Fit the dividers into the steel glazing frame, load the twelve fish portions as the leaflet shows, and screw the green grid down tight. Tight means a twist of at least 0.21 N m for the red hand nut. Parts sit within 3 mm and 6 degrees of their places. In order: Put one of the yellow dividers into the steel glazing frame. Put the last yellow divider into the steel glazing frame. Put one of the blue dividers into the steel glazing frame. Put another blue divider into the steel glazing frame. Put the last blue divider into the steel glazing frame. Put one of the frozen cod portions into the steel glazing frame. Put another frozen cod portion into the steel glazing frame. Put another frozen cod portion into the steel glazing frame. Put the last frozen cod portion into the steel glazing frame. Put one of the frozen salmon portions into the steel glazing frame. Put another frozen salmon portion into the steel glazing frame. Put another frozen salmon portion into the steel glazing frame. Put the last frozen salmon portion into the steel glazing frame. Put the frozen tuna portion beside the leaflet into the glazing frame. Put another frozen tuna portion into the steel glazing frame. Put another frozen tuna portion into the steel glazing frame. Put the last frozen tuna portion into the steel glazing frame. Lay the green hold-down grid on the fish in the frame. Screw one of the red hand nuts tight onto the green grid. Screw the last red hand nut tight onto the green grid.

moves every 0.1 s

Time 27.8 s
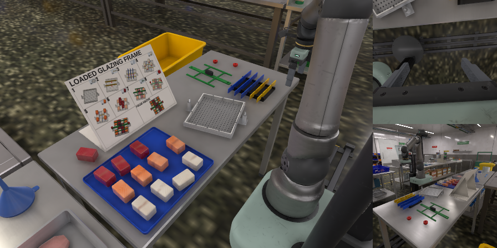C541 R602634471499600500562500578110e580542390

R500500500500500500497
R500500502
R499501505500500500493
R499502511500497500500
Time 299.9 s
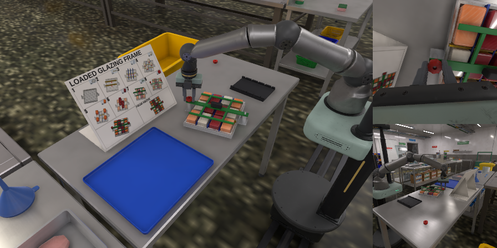C541 R501678498500600501599500484028e586593479

R499500500500507500500
R499500500500506500500
hold
hold
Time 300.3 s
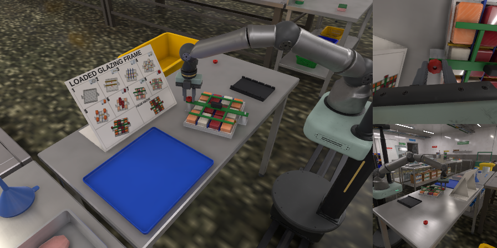C541 R501678498500600501598500478028e586594479

R499500500500502501514
R499500500500502501512
R500500500500501500500
hold
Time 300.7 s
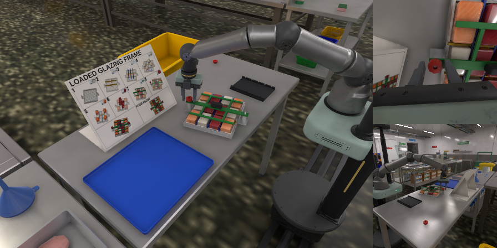C541 R501678497500600501597500477040e586594479

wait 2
R500496501
R501491501
R502485503
R503481506500499500500
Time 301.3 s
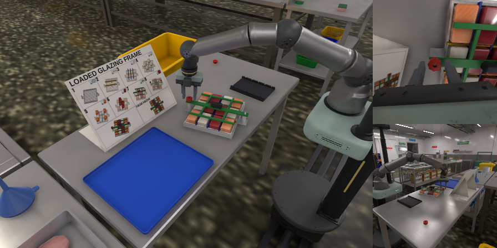C541 R501675498500600501597501477040e587592479

R507484518500496500500
R511489530500493500500
R512496536500489500500
R512499536500485500500
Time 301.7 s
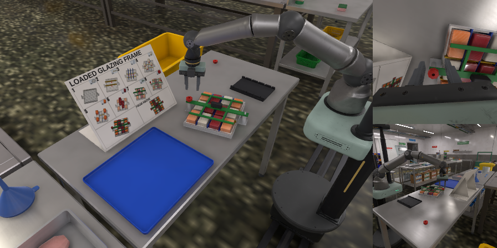C541 R505669510499600501599501487040e590587485

R510501532500483500500
R508500527500482500500
R508501524500482499500
R508501523500483499500
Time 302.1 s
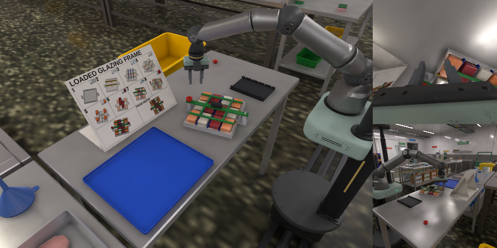C541 R509669522499600500599501515040e591585492

R508502523500483500500
R508502521500482500500
R508501522501482500500
R507501522500483500500
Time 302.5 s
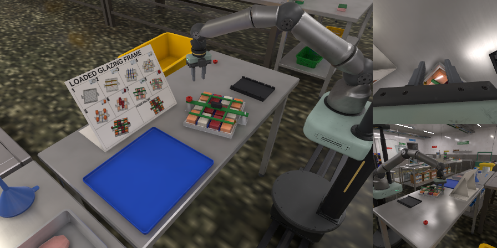C541 R513670532500600501591500541040e592584499

R507501522500483500500
R507501522500482500500
R508502522500482500500
R508503523500483500500
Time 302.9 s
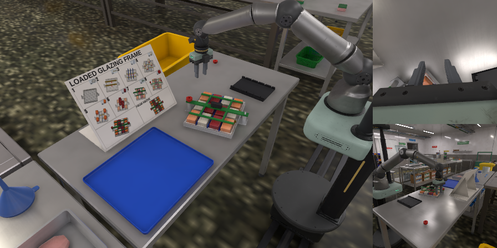C541 R516670542499600500577500564040e594584505

R509503522500483500500
R509502521500482500503
R509501522500482500500
R508501523500483500500
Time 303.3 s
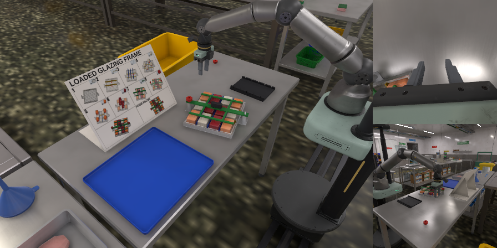C541 R520671552499600500556500583043e596584512

R508501523500483500500
R507501522500482500500
R507501522500482500500
R508502522500483500500
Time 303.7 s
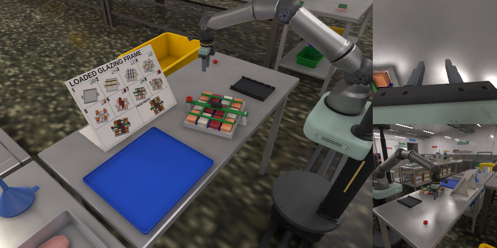C541 R523672562499600500532500595043e598585519

R508502522500483500500
R507501522500482500500
R506501522500482500500
R506502522500483500500
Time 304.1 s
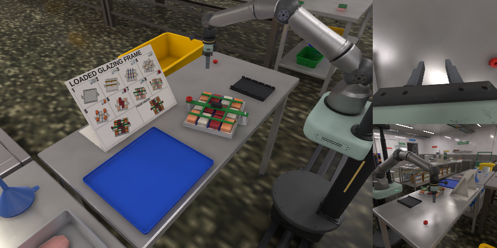C541 R527672572499600499505501600043e599587526

R507502521500483500500
R508502522500482500500
R509502523501482500500
R508502523501483501500
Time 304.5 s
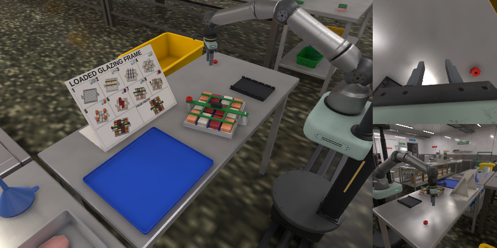C541 R530673582500600500477500597043e601590532

R508502522500483500500
R509502522500482500500
R508502522500482500500
R508501522500483500500
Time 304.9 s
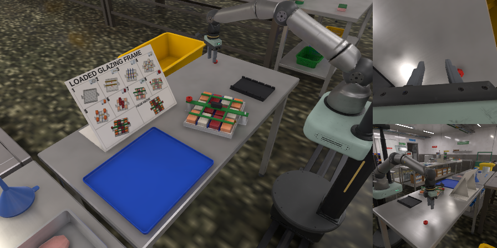C541 R534674592500600499452500588043e604594539

R509503525500483500500
R510504528500483500500
R511508533500484500500
R511512535500486500500
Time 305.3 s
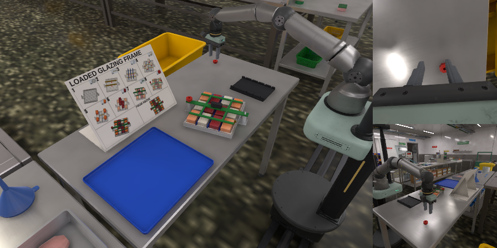C541 R538676605500600499431501572043e605603547

R509517529500491500500
R506520520500496500500
R503518510500498500500
R501515504
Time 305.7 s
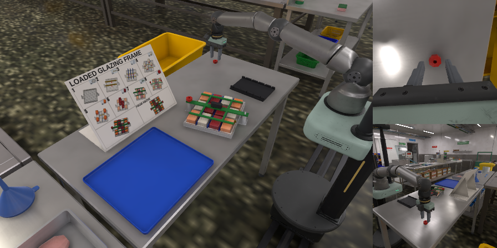C541 R541684614500600499424501565043e606617552

R499512501
R499511500
R500509499
R501507499
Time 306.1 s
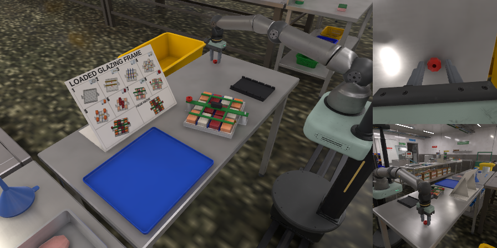C541 R541689614500600499424501565043e605619552

R500504500
hold
hold
hold
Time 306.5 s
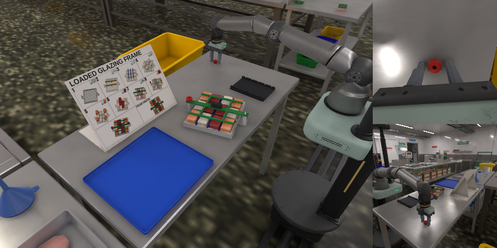C541 R541690614500600499424501565043e605619552

R500500500500500500493
R500500499
hold
hold
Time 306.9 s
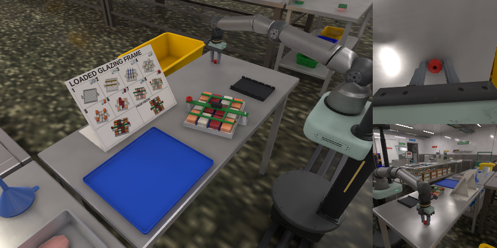C541 R541690614500600499424501565036e605619552

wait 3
R500500500500500500497
hold
R500500500500500500497
hold
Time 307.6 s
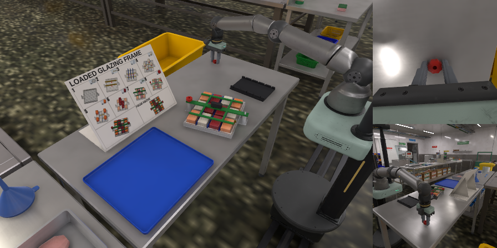C541 R541690614500600499424501565030e605619552

R500500500500500500497
hold
R500500500500500500497
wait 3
R501496500
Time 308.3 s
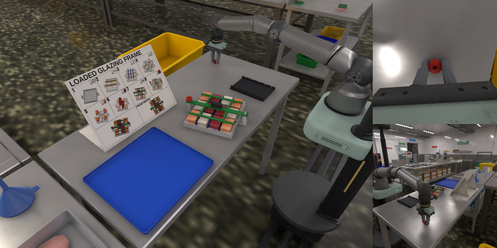C541 R541690614500600499424501565027e605619552

R501491500
R501484497
R501480492
R502477482500498500500
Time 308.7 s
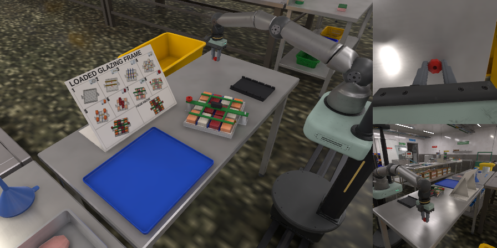C541 R542684612500600499424501565027e606612551

R503478471500496500500
R505481462500491500500
R506485458500486500500e509450476
R505490460500484500500
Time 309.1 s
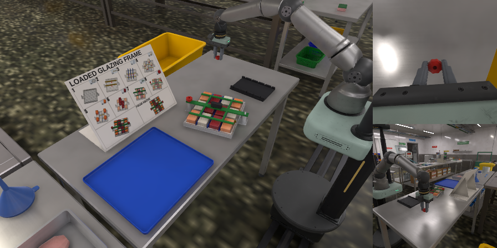C541 R544675597500600499416500555027e610589543

R503494465500483500500
R505497470500482500500
R505497471500482500500
R505497472500482499500
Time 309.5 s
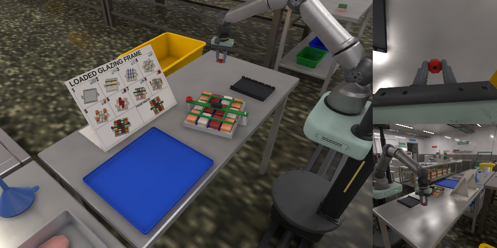C541 R546674584500600500406500533027e614578536

R504498473499482499500
R504499473499482500500
R505499473500482500500
R504498473500482500500
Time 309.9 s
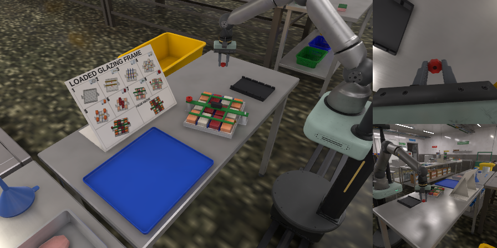C541 R548673571500600500400500503027e618571532

R504497473500482500500
R504497474500483500500
R503498474500483500500
R503498474499482499500
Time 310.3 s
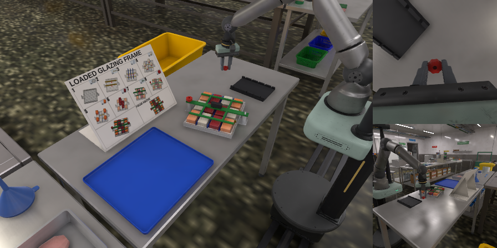C541 R549672561500600500402500479027e621566528

R503498474499482500500
R503498474500482500500
R503498474500482500500
R503499474500482500500
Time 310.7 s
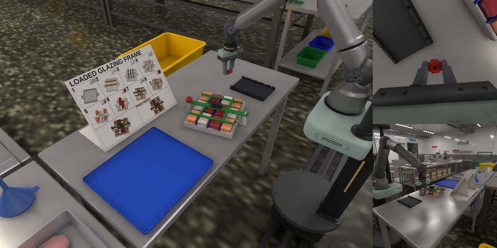C541 R551671548501600500414500449027e623563525

R504498474500482500500
R505497473499483500500
R505496474500483500500
R505496475500482500500
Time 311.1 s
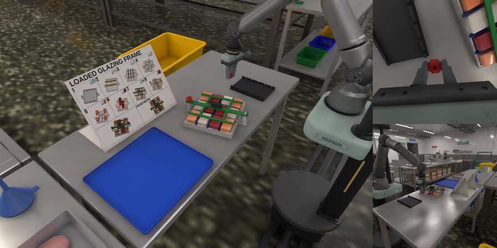C541 R553670536500600500431500428027e626559522

R504497474500482499500
R505498475500482499500
R506499473499482500500
R505498473499482500500
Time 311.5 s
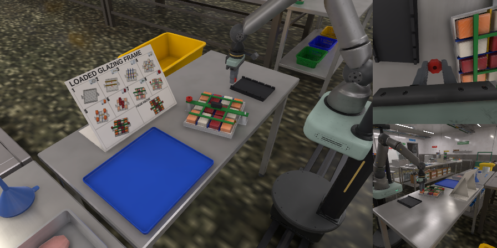C541 R555669524501600500454500411027e628557519

R504496473500482500500
R503497473500482500500
R503497473500483500500
R502497474500483500500
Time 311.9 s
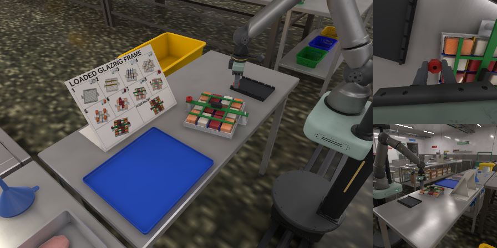C541 R556667512501600500479501402027e629555516

R502497473500482500500
R502497473499482500500e501501503
R504497471499482500500e501504510
R505497468500482500500e500505510
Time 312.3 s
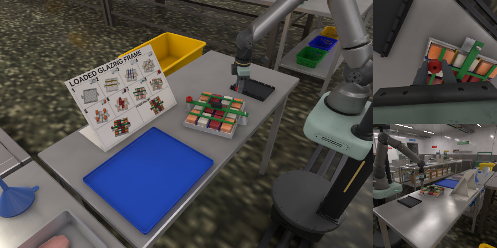C541 R557666500501600500507500400027e630555517

R505496461500483500500e496506509
R505498458500487500500e492506504
R505502459500490500500
R504508465500494500500
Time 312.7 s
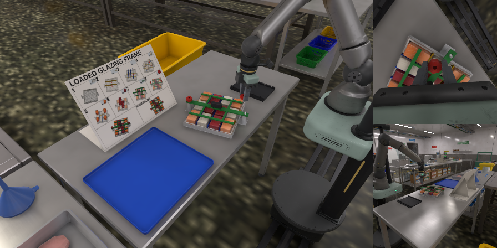C541 R560665482500600501528501404027e627557518

R504512474
R503513485
R501512492499500500500
R499510498
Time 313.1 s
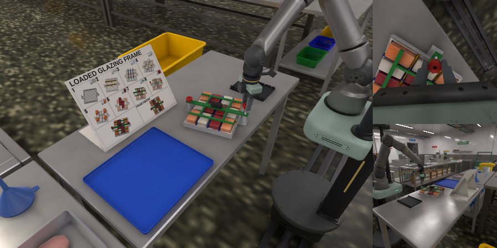C541 R561671474500600501530500405027e622559515

R499507500
R500505500
R500505499
hold
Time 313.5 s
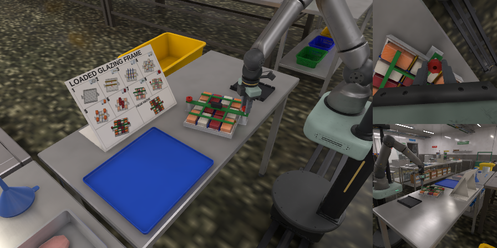C541 R561674474500600500530500405027e621560515

R500501500
hold
hold
R501500500
R502500499
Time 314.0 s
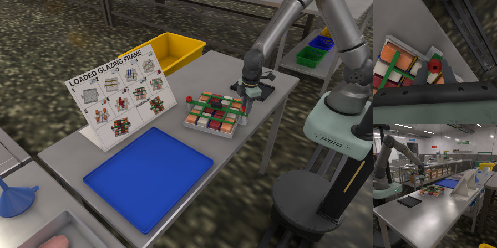C541 R561674474500600500530500405027e620560515

R501501499
R500502500
R500503501
R500504500
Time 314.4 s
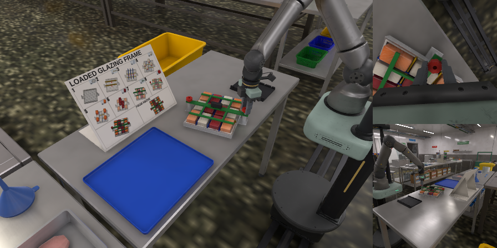C541 R561675474500600500530500405027e620560515

R500504500
R500503501
R500502501
hold
hold
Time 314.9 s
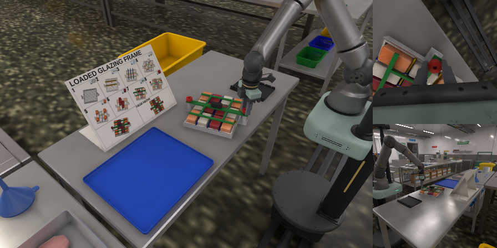C541 R561676474500600500530500405027e619561515

R500502500501507500500
R500502500501515500500
R500503500500524500500
R499503500500531500500
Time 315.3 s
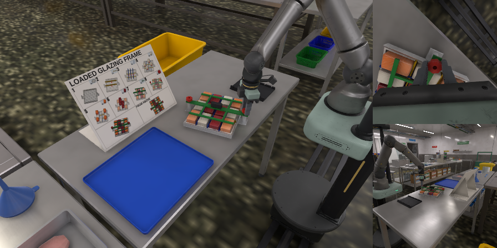C541 R561676474500600500509500400027e620559513

R500503500500540500500
R500503500500547500500
R500503500500551500500
R500503500500552500500
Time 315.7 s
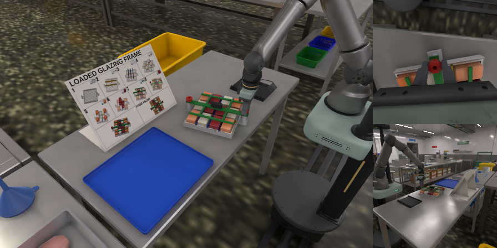C541 R562676474500600500445500416027e621556506

R500503500500552500500
R500503500500551500500
R500502500500551500500
R500502501500552500500
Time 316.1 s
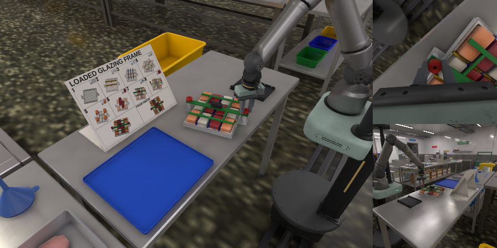C541 R562676474500600499402500479027e622554498

R500502501500552500500
R500502500500552500500
R500501500500552500500
R500501500500552500500
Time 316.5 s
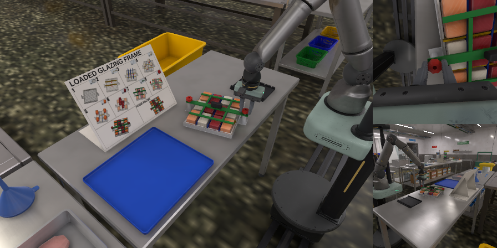C541 R562676474500600499416500555027e623553492

R500501500500552500500
R500501500500552500500
R501501500500551500500
R501501500499551500500
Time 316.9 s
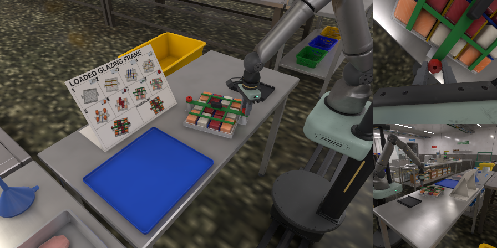C541 R562676473499600500480500598027e624552486

R501501500499551500500
R501501500500551500500
R501501500500551500500
R501501500500551500500
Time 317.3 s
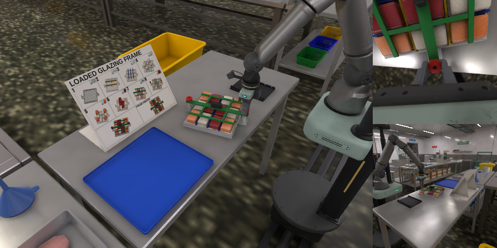C541 R562676473499600500555501583027e624552480

R501501499500551500500
R501501499500551500500
R501501499500551500500
R500501499500551500500
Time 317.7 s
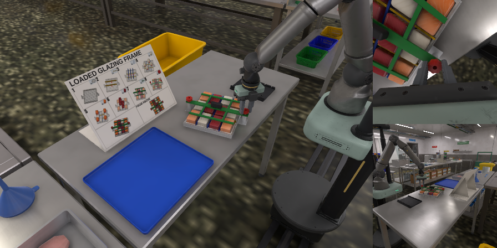C541 R561676473499600501598501520027e625552474

R500501499500551500500
R500501499500551500500
R500501499500551500500
R500501499500551500500
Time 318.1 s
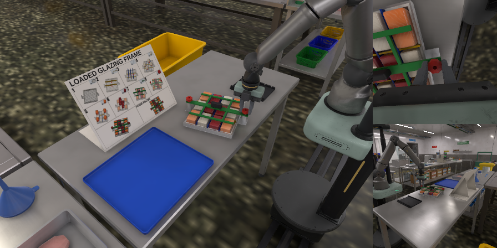C541 R561676474500600501583500445027e625553468

R500501499500550500500e501504482
R500501500500549501500
R500501500500543501500
R500501500500535500500
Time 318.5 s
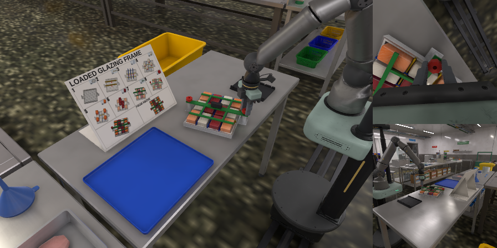C541 R561676474500600501525501403027e626555461

R500501500500526500500
R500501500500518500500e500503489
R500500500500510500500
hold
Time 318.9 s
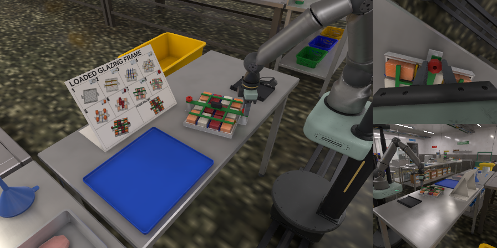C541 R561676474500600501496501400027e626556457

hold
R500501500500499500510
hold
hold
hold
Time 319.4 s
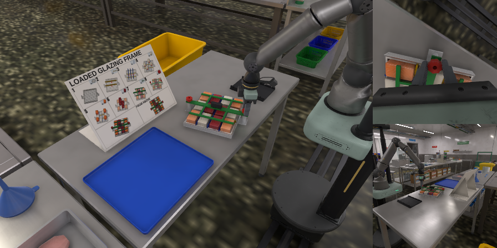C541 R561676474500600500496500400037e626556457

hold
hold
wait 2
R500499500500493500500
R499499500500484500500
